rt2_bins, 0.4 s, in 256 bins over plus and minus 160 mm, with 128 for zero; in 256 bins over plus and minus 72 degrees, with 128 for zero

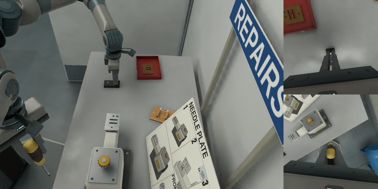R 397 -138 292, 0 0 -100, -42 -91 0, 29. L 410 423 29, 0 0 -100, 29 -96 0, 8. Base. Camera 724 -343 870, -15 64 -75, 96 27 4

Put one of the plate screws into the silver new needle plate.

0 128 128 128 128 128 128 255 127 129 135 128 128 128 255 128 128 128
